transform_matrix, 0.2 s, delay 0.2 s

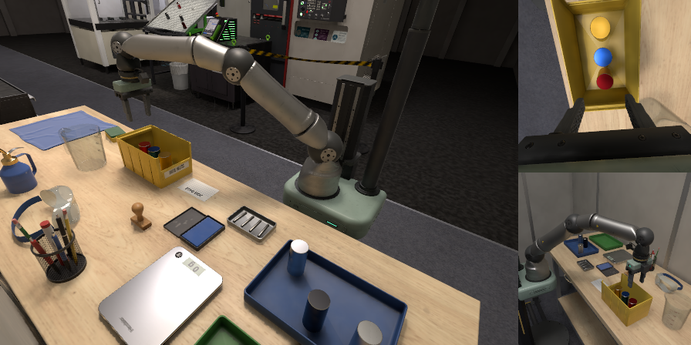R 357 -571 203, 0 0 -100, 100 1 0, 62. Camera 834 303 578, -68 -49 -55, -61 79 5
matrix: -0.010 1.000 -0.002 0.357 1.000 0.010 -0.003 -0.571 -0.003 -0.002 -1.000 0.203; gripper: 0.062

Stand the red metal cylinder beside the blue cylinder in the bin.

matrix: -0.011 1.000 -0.003 0.358 1.000 0.011 -0.001 -0.571 -0.001 -0.003 -1.000 0.206
